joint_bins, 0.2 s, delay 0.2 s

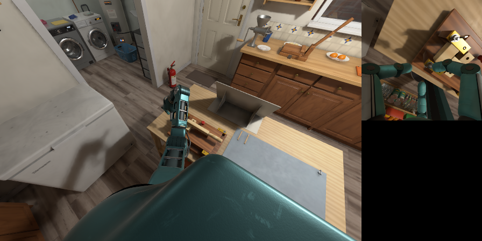R joints 58 42 74 35 -95 124, 415 -422 160, -1 -1 -100, -99 -13 1, 47, tips 0 -31 138, 28 16 139, -27 16 138. Torso joints 765. Base. Head -53 54. Camera 74 -59 791, 35 -47 -81, -80 -60 0

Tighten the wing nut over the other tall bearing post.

131 141 102 133 108 83 78 128 128 125 131 130 127 125 130 128 128 128 128 128 128 128
